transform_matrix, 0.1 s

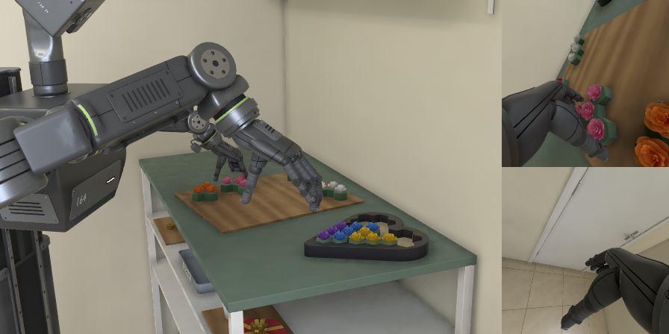R 524 -218 308, 0 0 -100, 100 0 0, 81, tips 13 -10 103, 18 89 104, 3 89 105, -11 90 102, -24 88 86. L 192 674 47, -4 18 -98, -98 -19 0, 58, tips 12 9 104, 12 -87 105, 5 -36 62, -9 -34 55, -18 -33 49. Base. Camera 699 -1039 603, -24 93 -28, 97 24 -4
right matrix: -0.001 1.000 -0.002 0.524 1.000 0.001 -0.001 -0.218 -0.001 -0.002 -1.000 0.308; gripper: 0.081; thumb: 0.013 -0.010 0.103; index: 0.018 0.089 0.104; middle: 0.003 0.089 0.105; ring: -0.011 0.090 0.102; little: -0.024 0.088 0.086
left matrix: 0.186 -0.982 -0.038 0.192 -0.966 -0.190 0.176 0.674 -0.180 0.004 -0.984 0.047; gripper: 0.058; thumb: 0.012 0.009 0.104; index: 0.012 -0.087 0.105; middle: 0.005 -0.036 0.062; ring: -0.009 -0.034 0.055; little: -0.018 -0.033 0.049
base: 0.000 0.000 0.000

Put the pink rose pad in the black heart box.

right matrix: -0.001 1.000 -0.001 0.524 1.000 0.001 0.000 -0.218 0.000 -0.001 -1.000 0.308
left matrix: 0.186 -0.982 -0.037 0.193 -0.966 -0.190 0.176 0.674 -0.180 0.003 -0.984 0.040; thumb: 0.012 0.010 0.104; index: 0.012 -0.088 0.104
